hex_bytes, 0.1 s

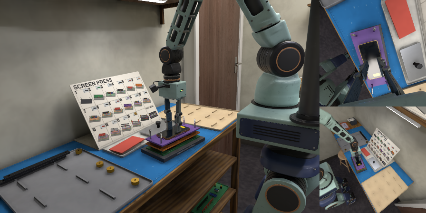R 37 337 879, -1 100 0, -70 -1 72, 33. Base. Camera 430, -1 28 96, 100 5 0

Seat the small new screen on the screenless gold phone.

7FC808800800800800C2F800800800
